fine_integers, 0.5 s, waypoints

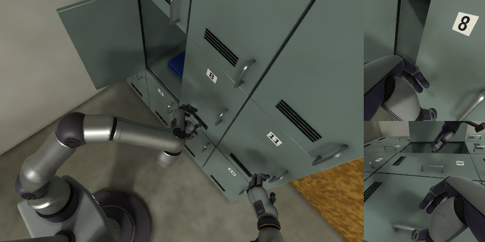R 683 -281 1032, 79 4 -61, 0 100 6, 42, tips 17 22 137, 25 81 138, 5 81 138, -15 82 134. L 644 80 1010, 75 -14 -65, -19 -98 -1, 42, tips 16 -22 136, 25 -81 138, 5 -81 138, -15 -81 134. Camera 325 -173 1931, 27 27 -92, 82 -58 6
68311,-28145,103197,272,22228,629,4233,1662,2206,13678,2514,8071,13784,550,8105,13751,-1452,8160,13406,64447,8011,101006,27766,-2771,12768,4232,1644,-2222,13640,2515,-8077,13784,550,-8130,13807,-1452,-8141,13353

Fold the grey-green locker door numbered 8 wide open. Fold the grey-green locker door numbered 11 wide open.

68034,-28349,102052,-945,21910,539,4269,1665,2100,13653,2531,8008,13761,550,8021,13746,-1487,8145,13406,65679,3869,101866,27727,-2739,12857,4226,1656,-2200,13642,2521,-8081,13782,550,-8051,13802,-1458,-8058,13349
